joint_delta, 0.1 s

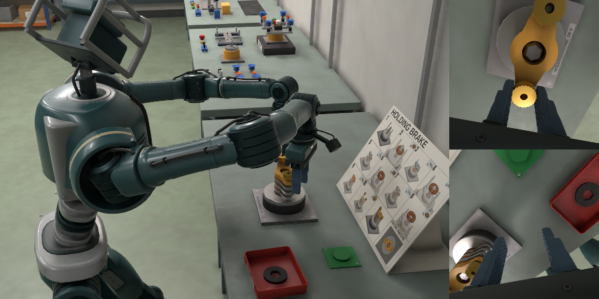R joints 116 33 -115 91 -69 80 93, 500 -166 182, 1 1 -100, -68 -74 -1, 47. L joints 84 12 -75 68 79 -100 133, 546 48 141, 1 0 -100, -98 19 -1, 28. Torso joints 401. Base. Camera -27 -1226 883, 27 85 -46, 95 -31 -1

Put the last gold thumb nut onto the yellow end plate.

R500499500498501501499500 L505501488499506507229472 T499 B500500500
